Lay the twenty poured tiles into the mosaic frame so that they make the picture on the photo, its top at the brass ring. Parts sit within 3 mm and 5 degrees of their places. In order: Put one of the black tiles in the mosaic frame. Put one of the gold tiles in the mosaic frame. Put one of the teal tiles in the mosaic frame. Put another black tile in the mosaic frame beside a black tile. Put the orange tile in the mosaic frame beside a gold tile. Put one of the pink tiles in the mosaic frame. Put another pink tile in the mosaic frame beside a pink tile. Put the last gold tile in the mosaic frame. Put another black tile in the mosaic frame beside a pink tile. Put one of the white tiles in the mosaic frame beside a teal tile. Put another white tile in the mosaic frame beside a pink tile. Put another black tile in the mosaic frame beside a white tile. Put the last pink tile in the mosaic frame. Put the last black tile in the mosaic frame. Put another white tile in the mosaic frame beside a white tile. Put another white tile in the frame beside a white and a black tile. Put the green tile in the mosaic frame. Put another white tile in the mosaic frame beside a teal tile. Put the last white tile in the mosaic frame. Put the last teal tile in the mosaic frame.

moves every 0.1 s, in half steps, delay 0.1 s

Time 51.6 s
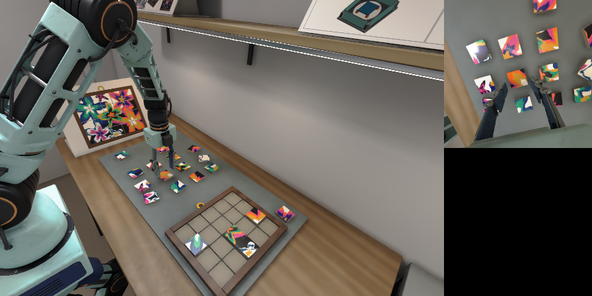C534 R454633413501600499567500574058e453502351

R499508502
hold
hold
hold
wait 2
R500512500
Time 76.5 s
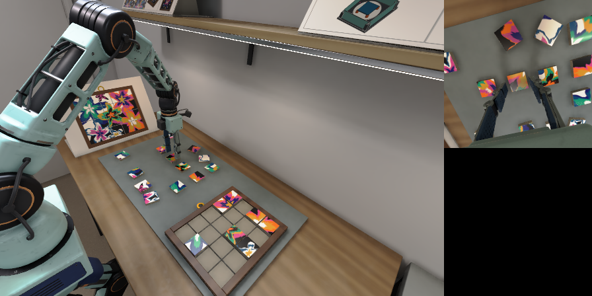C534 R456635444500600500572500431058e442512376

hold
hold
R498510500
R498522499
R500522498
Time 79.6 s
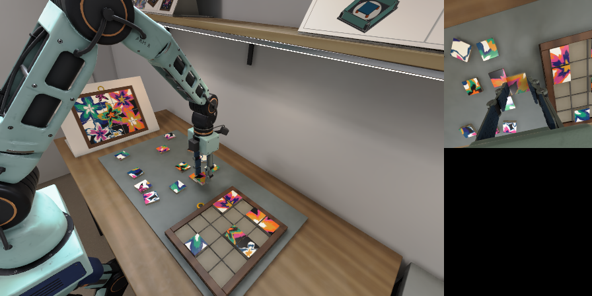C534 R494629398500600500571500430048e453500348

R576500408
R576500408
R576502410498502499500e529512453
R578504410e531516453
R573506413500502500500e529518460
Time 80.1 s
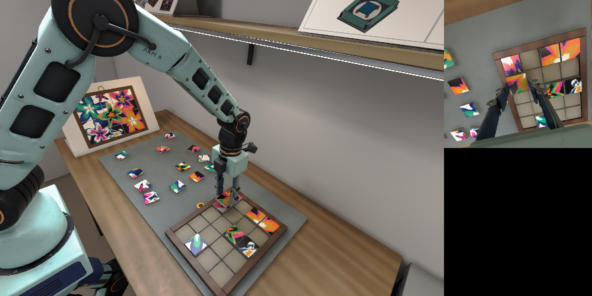C534 R515629373500600500570500429048e460502334

R563508424
R552510439
R533512460
R516510481
R505508495
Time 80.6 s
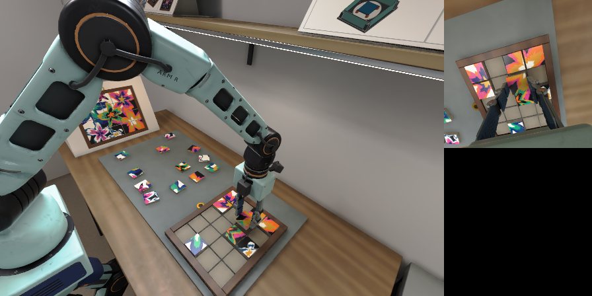C534 R529632356500600500570500428048e467507326

R500506500
hold
hold
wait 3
R500506500
R500514498
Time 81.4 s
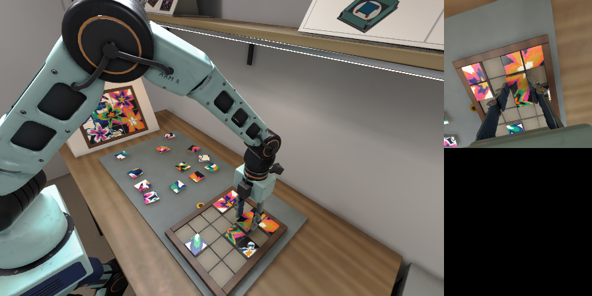C534 R529633356500600500570500428048e468507326

R500516498
R500514500
R500510500
R502506500
R500504500
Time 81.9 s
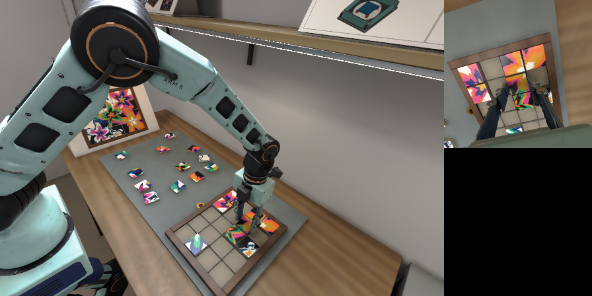C534 R529636356500600500570500428048e470509326

hold
hold
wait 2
R500500500500500500514
R500500500500500500510
hold
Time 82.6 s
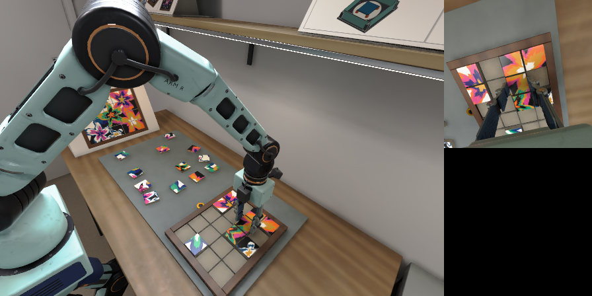C534 R529637356500600500570500428048e470509326

hold
hold
hold
R500492500
R500482500
R496474507500498500500
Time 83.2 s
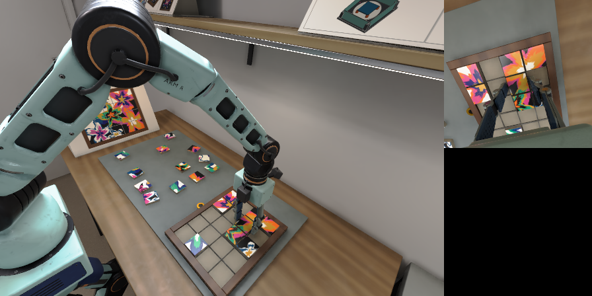C534 R529636356500600500570500428058e470509326

R489472521
R474474552500496500500
R461482580500492500500
R453490599500490500500
R447496609500490500500
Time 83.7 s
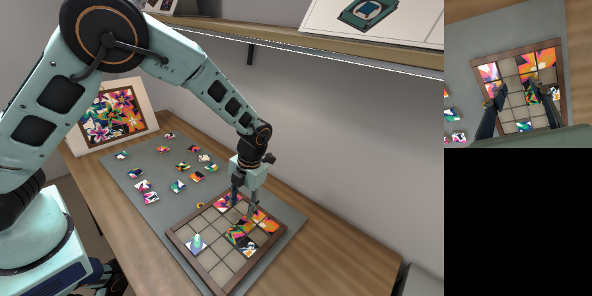C534 R524629367501600500572500431058e465505330

R446498611500490500500
R446500611500490500500
R446500611500490502500e496514550
R448500610500490502500e496516550
R448500610500488500500e494518555
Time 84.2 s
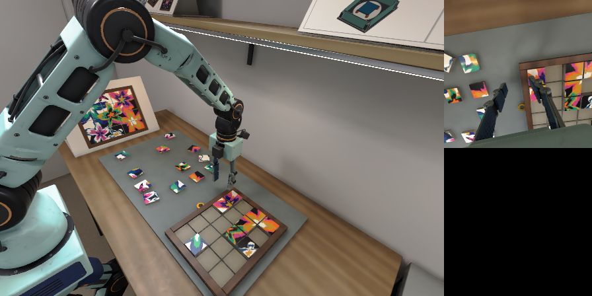C534 R510629397500600500579499438058e462506345

R444500613500488500500
R446500611502490500500
R446500611502490500500
R446502611502488500500
R446502611502490500500
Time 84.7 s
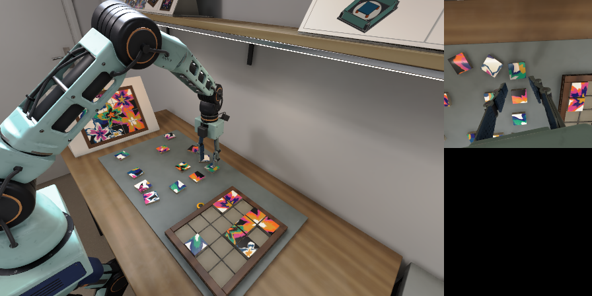C534 R495629428500600499584499446058e459513362

R447506609502490500500
R449510608500490500500
R456516594500490500500
R464520575502492500500
R477518547
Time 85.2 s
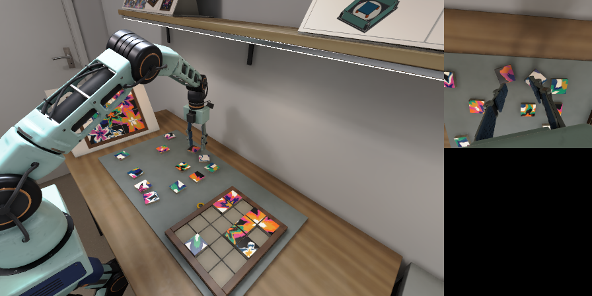C534 R481631457500600499589499455058e453527381

R491516521
R498512507
R500508502502498500500
hold
R500500500
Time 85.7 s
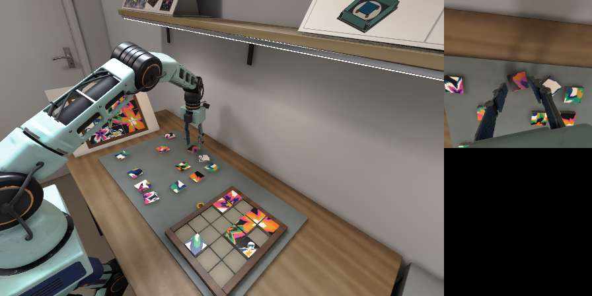C534 R478635463501600500590499457058e452532386

hold
hold
hold
R500512500
R500522498
R500522498
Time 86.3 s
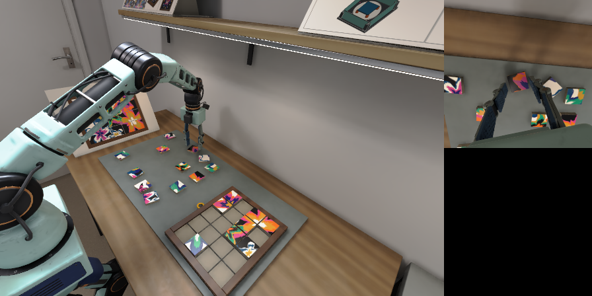C534 R478637463501600500590499457058e452532386

R500512500
R500506500
hold
R500500500500500500482
hold
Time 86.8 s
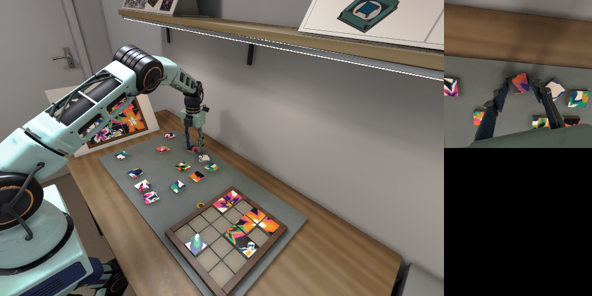C534 R478639463501600500590499457058e452534387

hold
hold
hold
hold
hold
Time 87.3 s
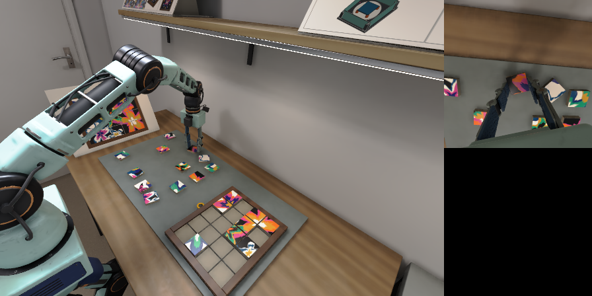C534 R478639463501600500590499457048e452534387

hold
R500486500
R502472500500502500500
R504462493500506500500
R512462481500512500500
R527468452500528500500
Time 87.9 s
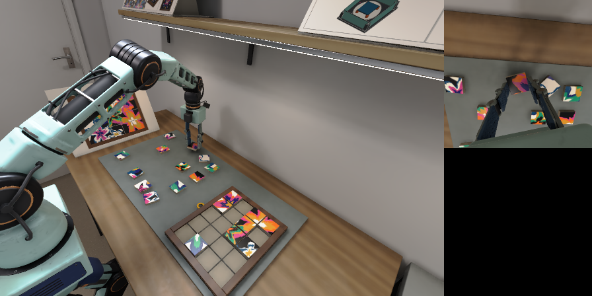C534 R478633462501600500589499454048e452531385

R545476426500546500500e518452450
R557484407499558502500
R559494400499564502500
R560498398498564500500
R562500395498564500500
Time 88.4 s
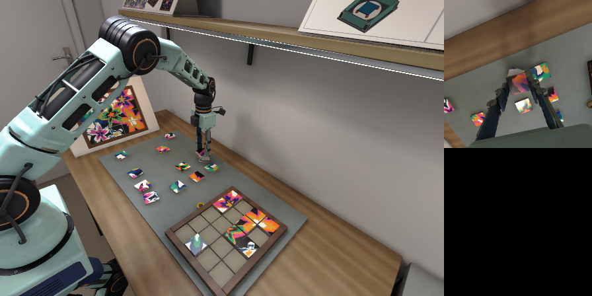C534 R490629443500600500562500422048e455518372

R562500397500564500500
R562500397500566500500
R560498396498564500500
R560500396498564500500
R560500398500564500500
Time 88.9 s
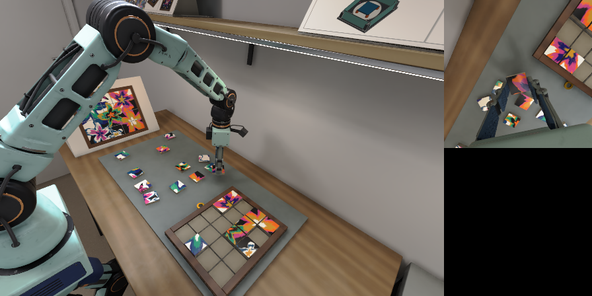C534 R508628411500600500499500400048e457510360

R560502398500564500500
R560504398498564500500
R559506400498562500500e521502468
R550508415498554500500e522506472
R542510431498542499500
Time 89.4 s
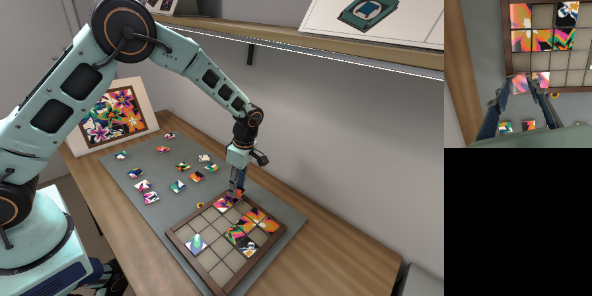C534 R523629386499600500446500416048e461508350

R526512458500526498500
R513512480500514498500
R504508491
R501504498
R500502500500500500500
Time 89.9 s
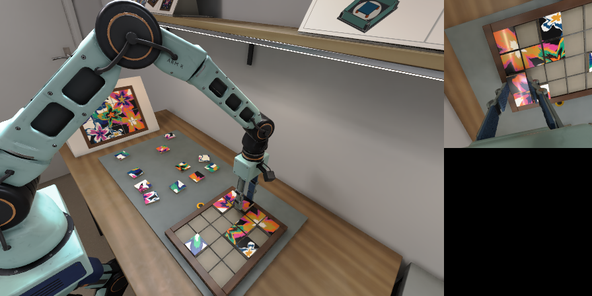C534 R530632375500600499428500430048e465510348

hold
hold
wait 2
R500506500
R500514500
R500516498
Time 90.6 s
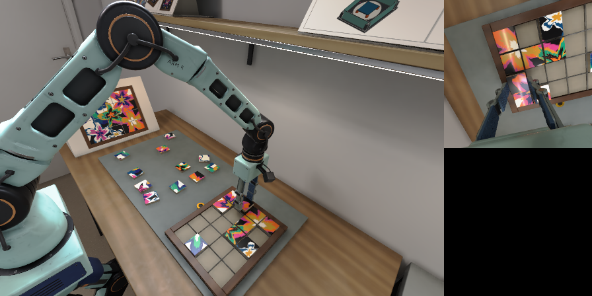C534 R530633375500600499428500430048e465510348

R500514498
R500510500
R500506500
R500502500
hold
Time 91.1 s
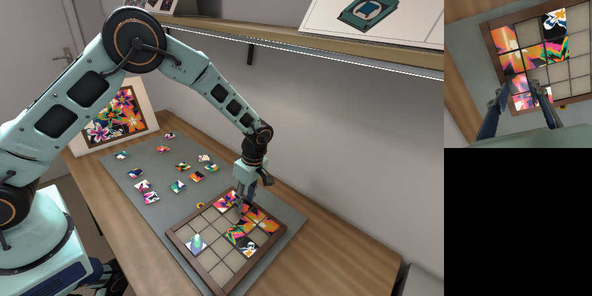C534 R530636375500600500428500430048e466512348

hold
R500502500500500500515
R500502500500500500510
hold
hold
hold
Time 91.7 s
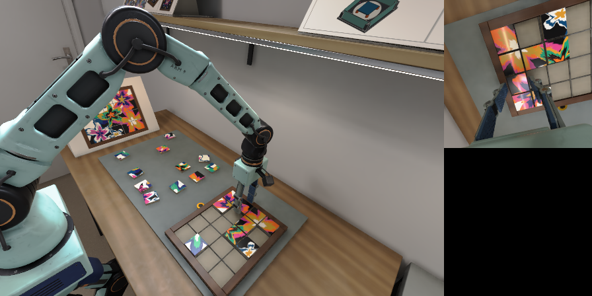C534 R530636375500600500428500430058e466512348

hold
R500492500
R499482502
R494474510500498500500
R487472522500492500500
R473476548500482500500
R458482577500470500500
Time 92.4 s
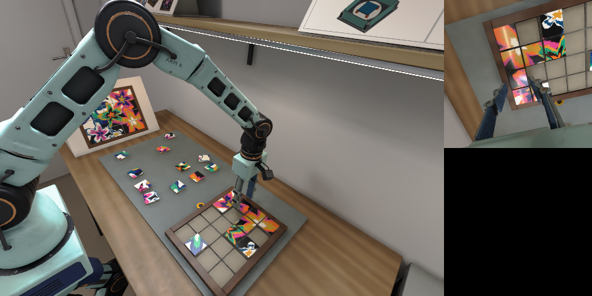C534 R528631377500600500430500428058e464509348

R445490599500464500500
R439496609500460500500
R438498611500458500500
R440500611500460500500
R440502611500460500500
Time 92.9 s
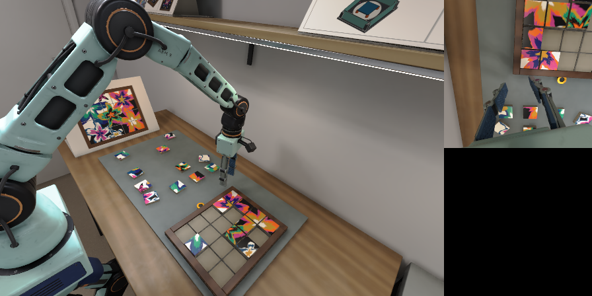C534 R514629403501600500458500409058e457509358

R440502612500458502500
R441506608500460500500e495530545
R441512606502462500500e493532545
R447516592502466500500
R457518575502472501500
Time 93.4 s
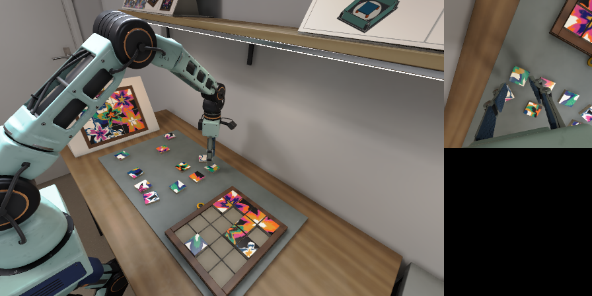C534 R498630433501600499495499400058e454516371

R475518548502482501500
R489516523500490500500
R496512509
R499508502
hold
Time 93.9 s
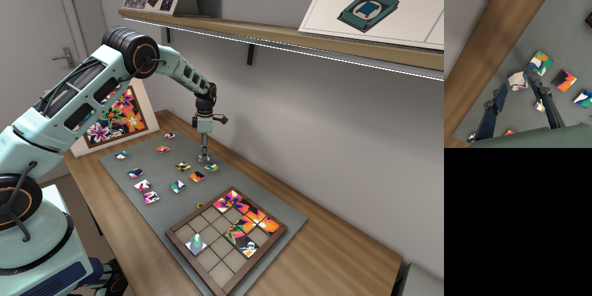C534 R491634445500600499511499401058e453523378

hold
hold
hold
hold
R500512498
R500522498
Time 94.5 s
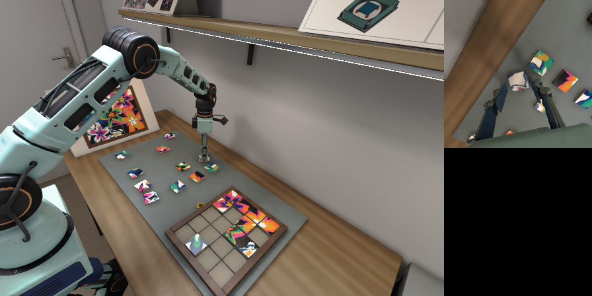C534 R491635445500600500510500401058e453522378

R501520498
R502512500
R500506500
hold
hold
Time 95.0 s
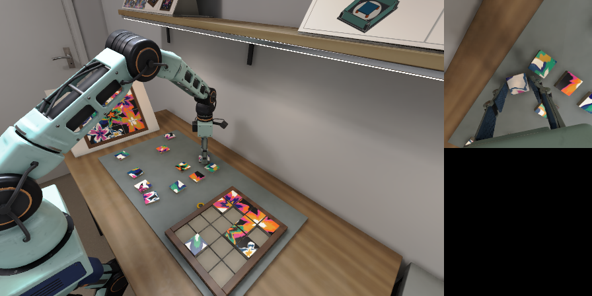C534 R491639445500600500510500401058e454524379

R500500500500500500482
hold
hold
hold
hold
hold
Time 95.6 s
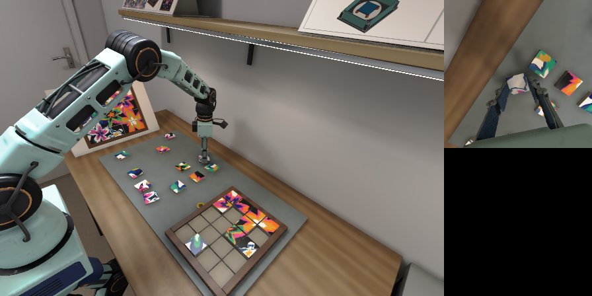C534 R491639445500600500510500401048e454524379

hold
hold
R500488500
R500474498
R499462490500496500500
R502462477500488500500
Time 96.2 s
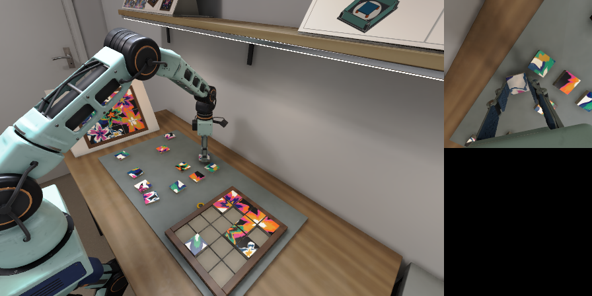C534 R491636445500600500510500401048e453523379

R506468445500470500500
R509476415500452502500
R510484394500442502500
R509492384498436500500
R509498382498434500500
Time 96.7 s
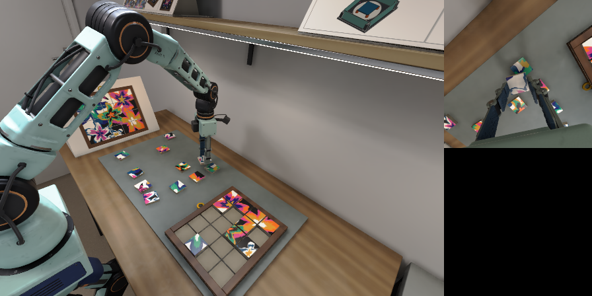C534 R493629427500600501543500410048e454510364

R510500380498432500500
R510500380498434500500
R510500380498434500500e505472414
R511500382498434500500
R510500380498434500500
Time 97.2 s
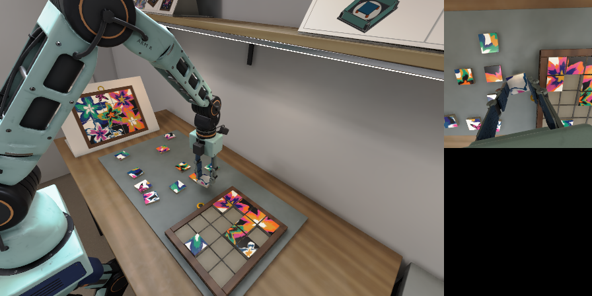C534 R495629394501600500588499453048e455500342

R508500380498432500500
R509500382498432500500
R511500382498434500500
R510502380498434500500
R510504380498432500500
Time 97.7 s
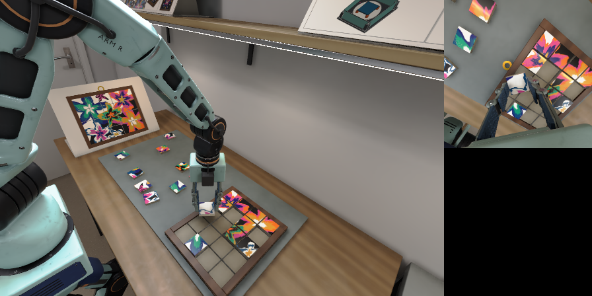C534 R498629362501600500599499514048e453495321

R510506386500436500500
R508508401500444500500
R504510420498454500500
R505510449498470500500
R504510474498486500500
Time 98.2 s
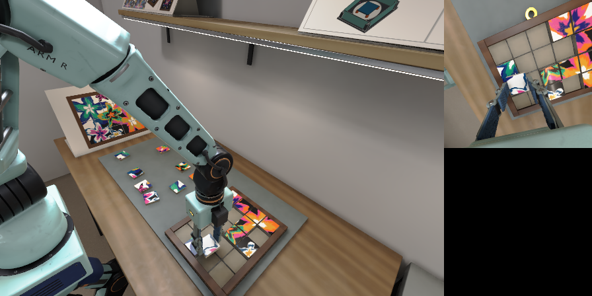C534 R500630333501600501576499565048e450495303

R502508491
R500506498
hold
hold
hold
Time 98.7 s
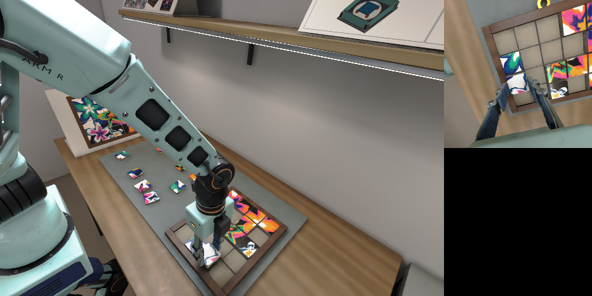C534 R501632329500600500572500569048e451496301

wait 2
R500508498500498500500
R501514498
R501516498
R500514500
R500510500
R500506500
